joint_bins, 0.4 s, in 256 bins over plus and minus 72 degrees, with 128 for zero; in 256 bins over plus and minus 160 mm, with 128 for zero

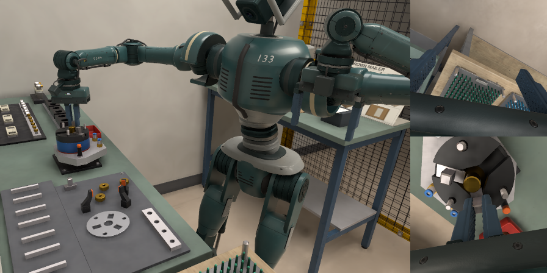R joints 55 83 -55 97 -93 92 -30, 396 -482 128, -2 2 -100, 69 -73 -2, 11. L joints 131 80 -94 137 -57 109 -118, 253 291 302, 0 0 -100, 0 100 0, 110. Torso joints 467. Base. Camera 934 519 536, -72 -58 -38, -64 76 6

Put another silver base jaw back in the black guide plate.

127 129 127 130 127 125 129 0 128 128 128 128 128 128 128 255 128 128 128 128
